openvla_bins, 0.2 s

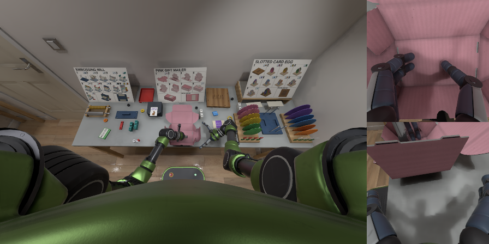R 139 103 977, -82 4 57, 18 -92 33, 126, tips 0 -103 127, 12 100 130, -12 101 130. L -33 108 980, 0 9 100, 99 17 -2, 53, tips 0 36 146, 12 -34 146, -12 -35 147. Base. Head 0 64. Camera 951, 0 -43 -90

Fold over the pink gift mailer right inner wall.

109 129 132 121 120 125 255 128 128 128 128 128 128 128 128 128 128 128 128 128 128 128 110 128 128 128 128 128 128 128 128 128 128 128 128 128 128
